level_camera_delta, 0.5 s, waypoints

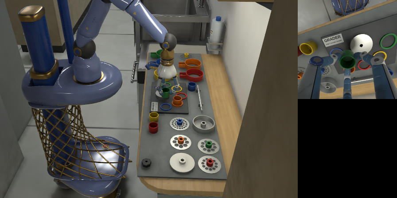R 83 793 1120, 0 100 -1, 75 1 66, 36, tips 0 -26 146, 24 13 146, -22 13 146. Base. Camera 1742, 0 60 80, 100 0 0

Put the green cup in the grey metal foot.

R507503618501500500485t500510496i487493495m514492494 B500500500
